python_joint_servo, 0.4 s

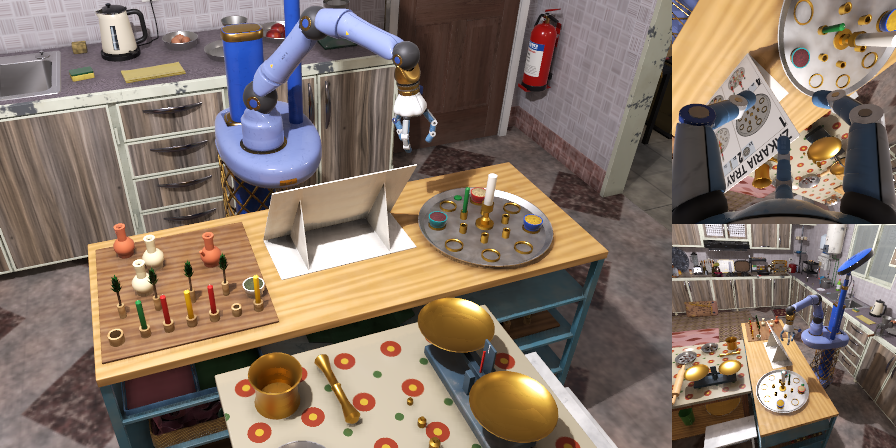R joints -52 31 -26 70 18 74 8, 504 339 300, 8 13 -99, 94 31 11, 72, tips 0 -44 146, 38 22 147, -38 22 146. Torso joints 591. Base. Camera 1939 -398 1176, -76 27 -59, 33 94 0
arm.servo_j([-0.902, 0.549, -0.452, 1.219, 0.313, 1.296, 0.136])
arm.gripper.move(0.072)
arm.move_thumb(0.000, -0.044, 0.146)
arm.move_index(0.038, 0.022, 0.147)
arm.move_middle(-0.038, 0.022, 0.146)
torso.move(0.591)
base.move(0.000, 0.000, 0.000)

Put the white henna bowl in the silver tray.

arm.servo_j([-0.902, 0.548, -0.452, 1.221, 0.313, 1.295, 0.136])
arm.move_index(0.038, 0.022, 0.146)
base.move(0.000, -0.059, -0.002)
